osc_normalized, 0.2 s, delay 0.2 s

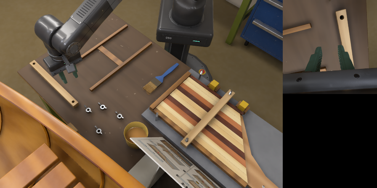R 538 -412 84, 0 1 -100, 71 -71 0, 32. Base. Camera 1040 -97 846, -52 -6 -85, -14 99 2

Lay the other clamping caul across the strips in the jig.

[-0.025, -0.175, -0.097, -0.003, 0.004, 0.026, 0.42, 0.000, 0.000, 0.000]
